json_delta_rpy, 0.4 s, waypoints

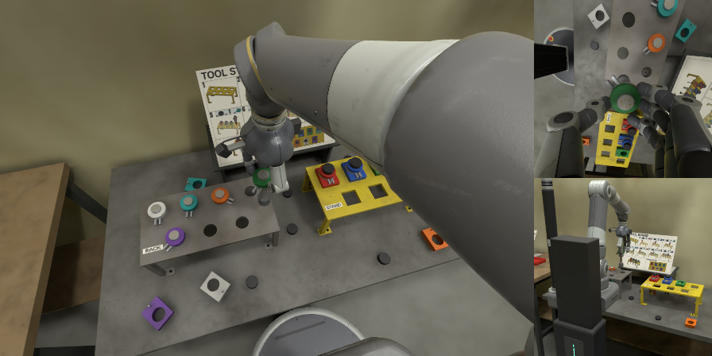R 531 64 354, 0 1 -100, 99 12 0, 42, tips 0 -30 175, 30 30 178, 0 35 178, -30 19 175. Base. Camera 222 151 839, 52 -14 -84, -27 -96 0

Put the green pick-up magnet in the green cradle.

{"arm": {"position": {"x": 30.0, "y": -162.6, "z": 0.1}, "rotation": {"roll": 0.1, "pitch": -0.4, "yaw": 18.6}, "grip": 0.18, "thumb": {"thumb_x": 0.0, "thumb_y": 19.1, "thumb_z": -6.0}, "index": {"index_x": 0.0, "index_y": -12.4, "index_z": -3.3}, "middle": {"middle_x": 0.0, "middle_y": -17.5, "middle_z": -4.3}, "ring": {"ring_x": 0.0, "ring_y": 0.5, "ring_z": 0.0}}}
